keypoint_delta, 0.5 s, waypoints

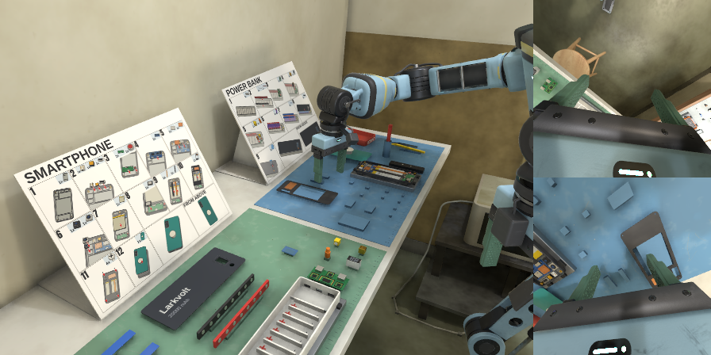R 175 543 1065, 0 100 -1, -75 -1 -66, 82. L 317 377 417, 0 100 0, 8 0 -100, 110. Base. Camera 1418, 0 46 89, 100 0 0

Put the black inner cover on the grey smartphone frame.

R443505475475499524527500481 L500500500 B500500500
